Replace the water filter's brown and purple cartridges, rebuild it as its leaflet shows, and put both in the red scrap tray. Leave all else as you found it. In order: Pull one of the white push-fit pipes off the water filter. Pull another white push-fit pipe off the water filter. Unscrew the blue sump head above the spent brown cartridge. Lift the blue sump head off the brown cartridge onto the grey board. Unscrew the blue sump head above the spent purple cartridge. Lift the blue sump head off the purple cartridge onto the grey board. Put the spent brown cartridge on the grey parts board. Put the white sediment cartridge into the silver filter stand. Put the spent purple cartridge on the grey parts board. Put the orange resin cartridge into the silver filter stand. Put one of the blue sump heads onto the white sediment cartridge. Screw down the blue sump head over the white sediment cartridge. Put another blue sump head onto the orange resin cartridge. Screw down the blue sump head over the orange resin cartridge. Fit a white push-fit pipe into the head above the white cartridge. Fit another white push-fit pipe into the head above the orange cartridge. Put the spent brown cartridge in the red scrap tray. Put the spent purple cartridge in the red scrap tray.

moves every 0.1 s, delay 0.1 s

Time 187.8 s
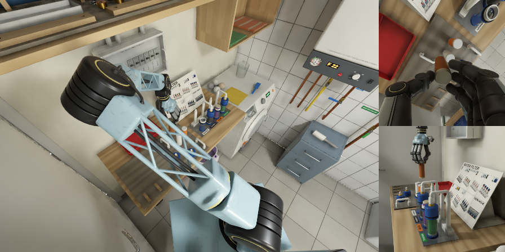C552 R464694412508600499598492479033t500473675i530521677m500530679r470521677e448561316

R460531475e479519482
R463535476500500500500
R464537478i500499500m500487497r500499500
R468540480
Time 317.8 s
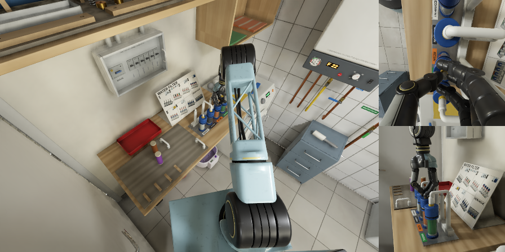C552 R557716479499600500441500581006t500491674i530497673m500521678r470498673e539581386

R497499501500551499500e474505500
R497499502500550499500
R497499502500550500500
R498499502501550500500
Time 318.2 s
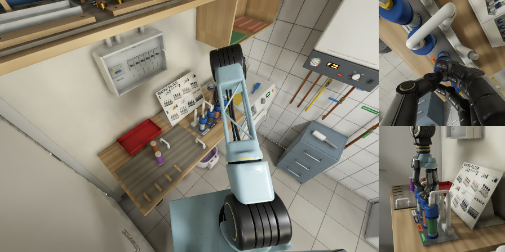C552 R556716479500600500507500600006t500491675i530496673m500521679r470497673e530583386

R498499503501550499500m500480493
R499499503500550499500
R499500503500549500500
R500499503500548500500e482512501
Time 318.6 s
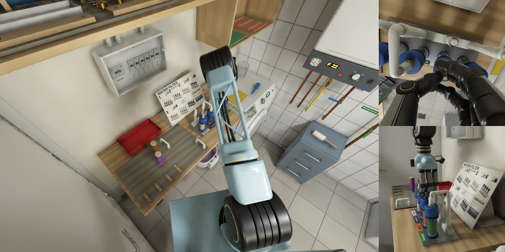C552 R555716479500600500563500578006t500492674i530496673m500521679r470497673e525585386

R500499503500548500500
R500499503500548499500
R501499503500548499500
R502499503500547500500
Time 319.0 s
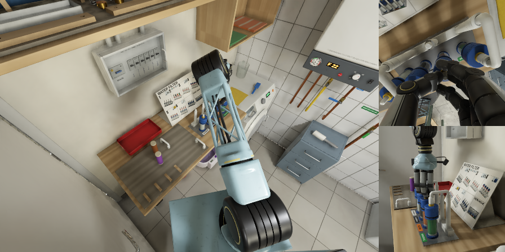C552 R554716480500600500599500514006t500492674i530496673m500521679r470497673e517591386

R502499502501547500500
R502499502501547500500i500499500m500479492r500499500e486512500
R502499501500547500500e484516500
R502499501500546500500
